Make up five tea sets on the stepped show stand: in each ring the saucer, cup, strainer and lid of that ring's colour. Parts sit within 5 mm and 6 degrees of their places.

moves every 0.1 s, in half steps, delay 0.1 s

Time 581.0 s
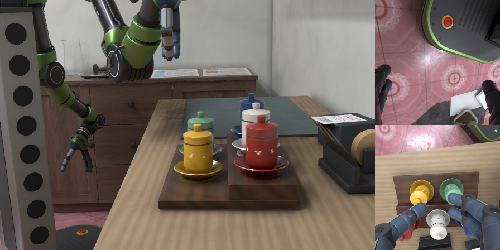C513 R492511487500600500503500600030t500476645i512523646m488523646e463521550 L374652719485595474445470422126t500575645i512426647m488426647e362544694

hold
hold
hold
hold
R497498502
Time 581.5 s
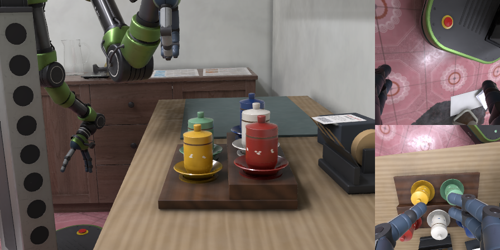C513 R492510487500600500503500600030t500476645i512523646m488523646e463521550 L374652719485595474445470422126t500575645i512426647m488426647e362544694

hold
hold
hold
hold
hold
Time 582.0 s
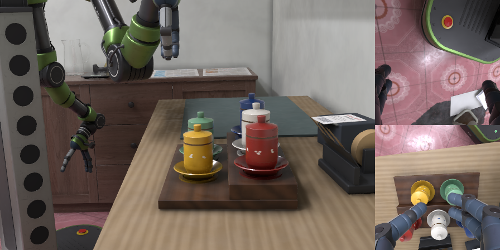C513 R492510487500600500503500600030t500476645i512523646m488523646e463521550 L374652719485595474445470422126t500575645i512426647m488426647e362544694

done
